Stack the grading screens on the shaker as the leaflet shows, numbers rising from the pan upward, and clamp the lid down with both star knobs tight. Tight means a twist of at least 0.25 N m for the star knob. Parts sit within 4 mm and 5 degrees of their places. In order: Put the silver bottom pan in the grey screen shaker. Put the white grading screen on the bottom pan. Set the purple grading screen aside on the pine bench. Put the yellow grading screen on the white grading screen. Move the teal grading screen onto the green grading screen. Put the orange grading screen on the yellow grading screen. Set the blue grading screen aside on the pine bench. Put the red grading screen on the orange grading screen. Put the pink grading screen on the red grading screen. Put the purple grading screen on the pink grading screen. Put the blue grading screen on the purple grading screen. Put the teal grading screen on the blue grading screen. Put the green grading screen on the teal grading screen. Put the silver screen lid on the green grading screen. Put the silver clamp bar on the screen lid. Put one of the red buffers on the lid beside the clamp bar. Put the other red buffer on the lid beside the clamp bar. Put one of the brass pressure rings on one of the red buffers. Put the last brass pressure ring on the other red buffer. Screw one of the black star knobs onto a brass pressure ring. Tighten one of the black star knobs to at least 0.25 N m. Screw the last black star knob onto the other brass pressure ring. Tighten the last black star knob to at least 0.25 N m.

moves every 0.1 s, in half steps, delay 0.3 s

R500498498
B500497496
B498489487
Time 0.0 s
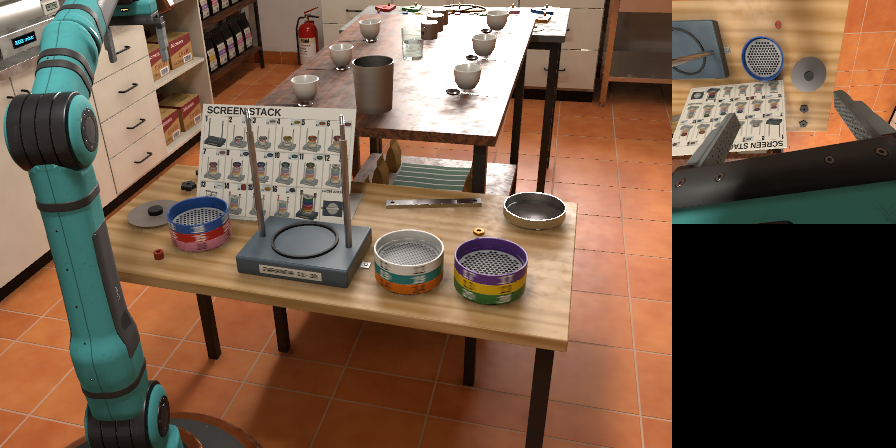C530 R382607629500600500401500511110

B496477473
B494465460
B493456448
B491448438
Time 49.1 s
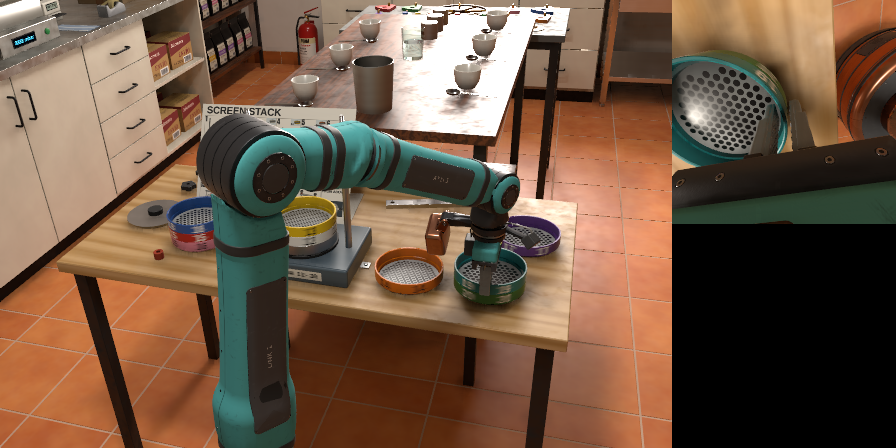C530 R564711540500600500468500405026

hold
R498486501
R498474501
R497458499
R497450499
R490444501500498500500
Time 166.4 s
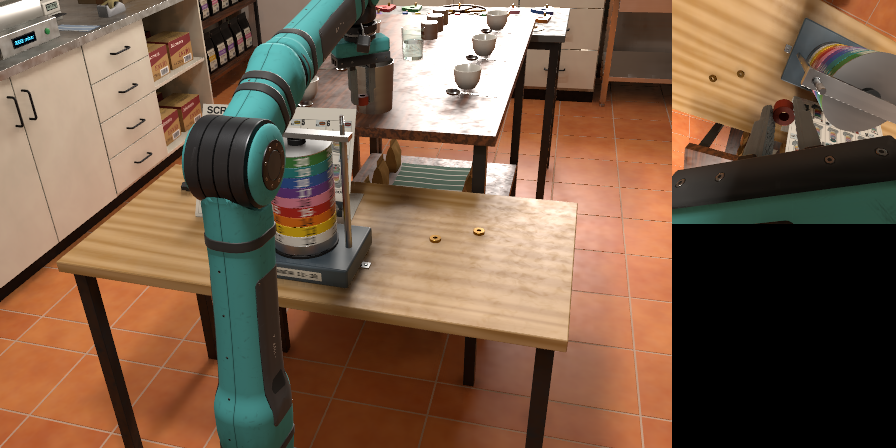C530 R500622590500600500404500471023

R481506494
hold
hold
hold
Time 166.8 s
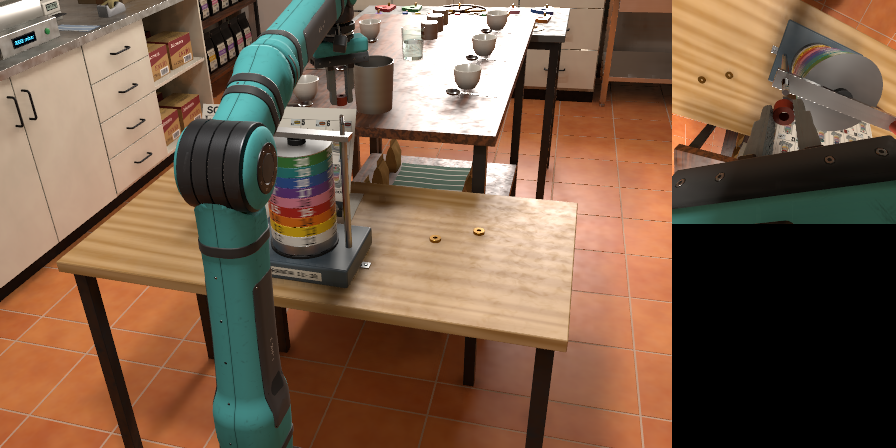C530 R494623589500600500404500471023

R501502488
R503508482
R504514478
R503518482
R501520488
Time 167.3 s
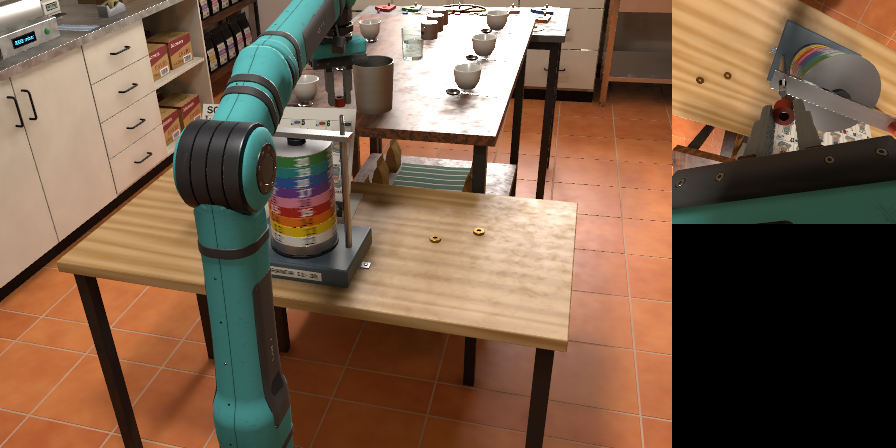C530 R494624588500600500404500471023

R500522494
R501530498
R501536498
R501544498
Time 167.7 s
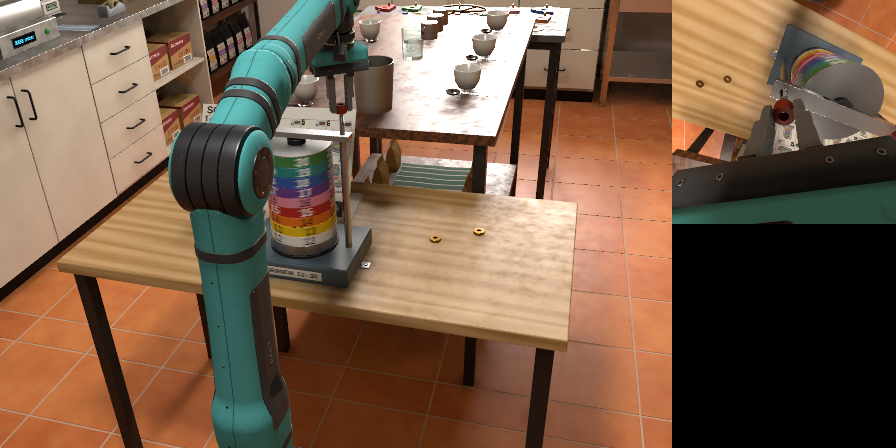C530 R494627586500600500404500472023

R499548498
R499540498
R499530498
hold
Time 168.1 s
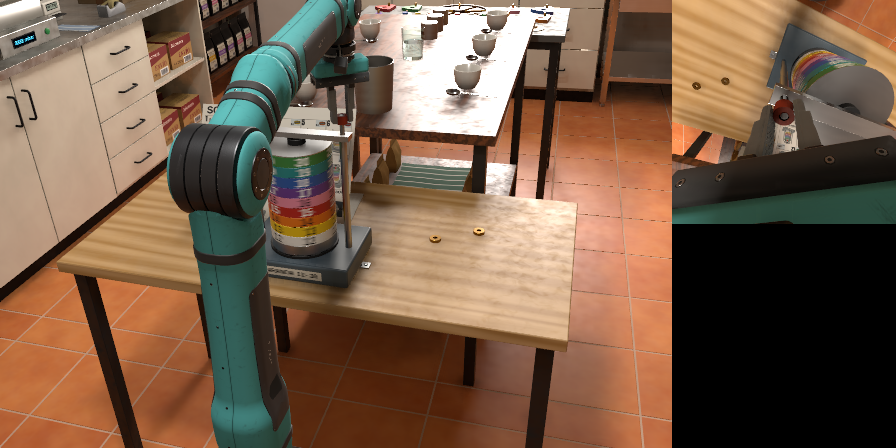C530 R494634586500600500404500472023

hold
hold
hold
R501498496500500500515
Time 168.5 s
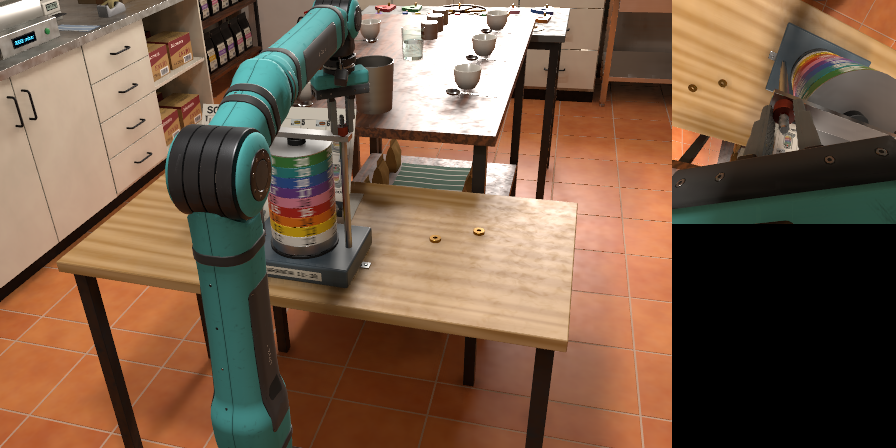C530 R494638586500600500404500472023

hold
hold
hold
R499498498
hold
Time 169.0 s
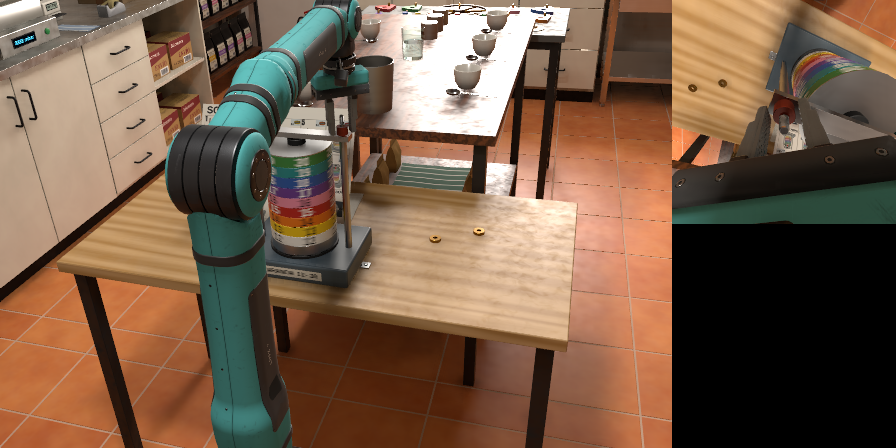C530 R494638586500600500404500472038

hold
R499486498
R501472498
R501450498
R501432496
R507418498
R516416501
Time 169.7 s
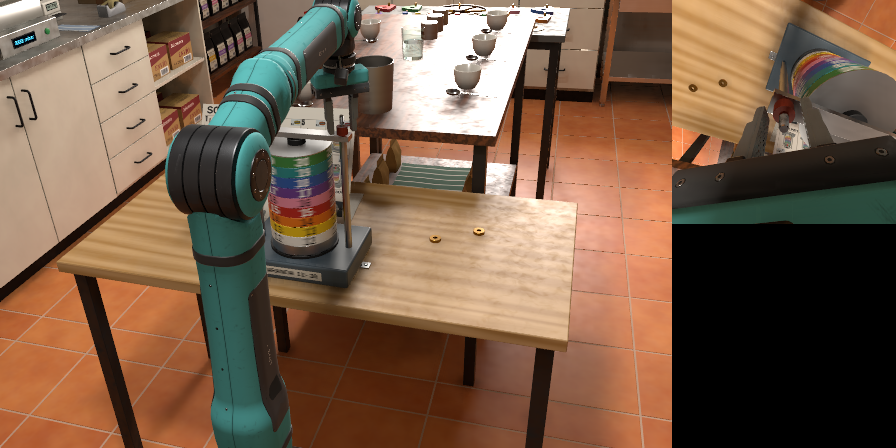C530 R494636586500600500404500471038

R535436508
R558466515500500500510
R585506523
R610540531
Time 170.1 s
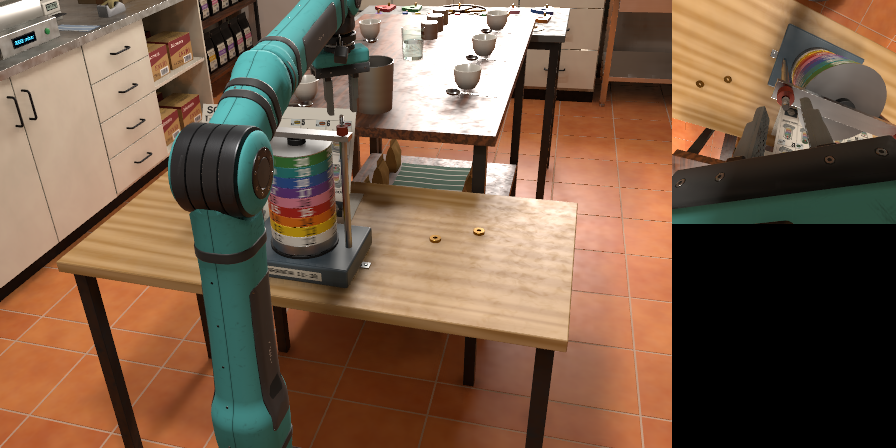C530 R496624586500600500404500472038

R621574536
R624596539
R618614539501502498500
R612624537
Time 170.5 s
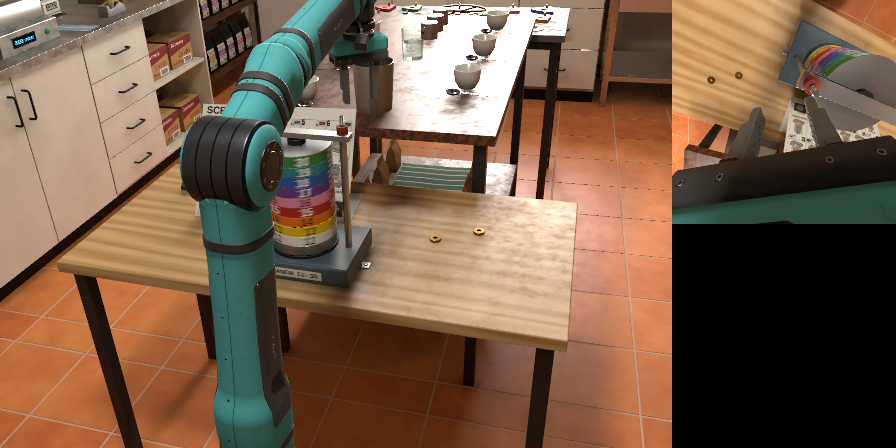C530 R509625591499600500404499472048

R606632537
R602634536
R602636536
R602636535501498498500
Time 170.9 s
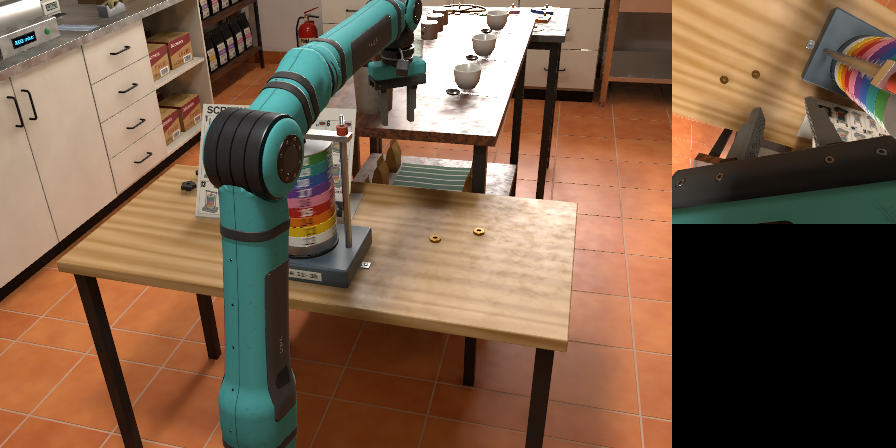C530 R528643597499600500404499472048

R602636536
R600636535
R598638535
R595638532
